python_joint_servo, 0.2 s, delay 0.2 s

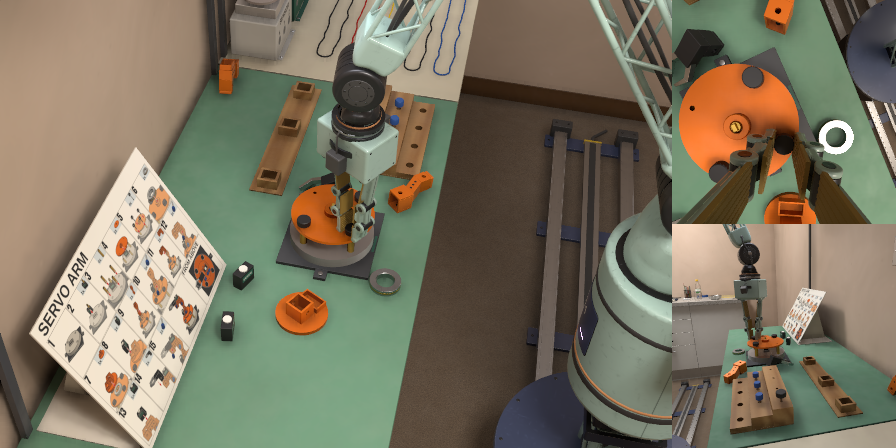R joints -2 29 128 -3 23 128, 604 18 99, 0 -2 -100, -84 54 -1, 24. Torso joints 55. Base. Camera 419 1253 1339, 12 -70 -71, -98 -21 4
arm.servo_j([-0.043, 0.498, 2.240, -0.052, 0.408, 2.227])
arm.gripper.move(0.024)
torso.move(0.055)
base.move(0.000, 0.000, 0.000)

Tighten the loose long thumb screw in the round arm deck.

arm.servo_j([-0.043, 0.495, 2.242, -0.051, 0.410, 2.382])
arm.gripper.move(0.014)
